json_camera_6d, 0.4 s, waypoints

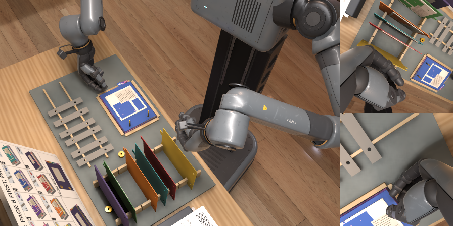R -231 -91 1300, 64 74 20, -47 17 86, 14, tips 16 31 124, 25 63 125, 6 62 124, -13 40 66. L 32 20 995, -32 -55 77, 11 -83 -54, 5, tips 17 -36 124, 24 -58 124, 6 -58 124, -14 -58 121. Camera 1091, 6 -56 -83
{"right": {"position": [-0.231, -0.091, 1.300], "rotation": [-0.604, 0.650, -0.462, -0.474, 0.173, 0.863], "gripper": 0.014, "thumb": [0.016, 0.031, 0.124], "index": [0.025, 0.063, 0.125], "middle": [0.006, 0.062, 0.124], "ring": [-0.013, 0.040, 0.066]}, "left": {"position": [0.032, 0.020, 0.995], "rotation": [-0.939, 0.088, -0.332, 0.114, -0.833, -0.541], "gripper": 0.005, "thumb": [0.017, -0.036, 0.124], "index": [0.024, -0.058, 0.124], "middle": [0.006, -0.058, 0.124], "ring": [-0.014, -0.058, 0.121]}}

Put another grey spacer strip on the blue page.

{"right": {"position": [-0.242, -0.116, 1.298], "rotation": [-0.603, 0.650, -0.462, -0.474, 0.173, 0.863], "gripper": 0.014, "thumb": [0.016, 0.031, 0.124], "index": [0.025, 0.062, 0.125], "middle": [0.006, 0.061, 0.124], "ring": [-0.013, 0.040, 0.066]}, "left": {"position": [0.032, 0.021, 0.995], "rotation": [-0.939, 0.088, -0.332, 0.114, -0.833, -0.541], "gripper": 0.005, "thumb": [0.017, -0.036, 0.123], "index": [0.024, -0.057, 0.124], "middle": [0.006, -0.058, 0.125], "ring": [-0.014, -0.058, 0.121]}}
